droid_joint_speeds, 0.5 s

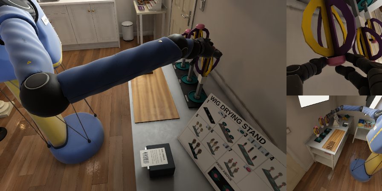R joints 54 78 -51 94 -26 10 4, 931 -586 1174, 84 43 -34, -36 90 25, 27, tips 0 -27 176, 15 32 178, -15 13 174. Torso joints 739. Base. Camera 335 -1175 1556, 25 69 -68, 93 -37 -2

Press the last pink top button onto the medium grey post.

[-0.02, 0.00, 0.00, 0.01, 0.02, -0.01, 0.00, 0.92, 0.000, 0.000, 0.000, 0.000, 0.000, 0.000, 0.000, 0.000, 0.000, 0.000, 0.000, 0.000, 0.000]
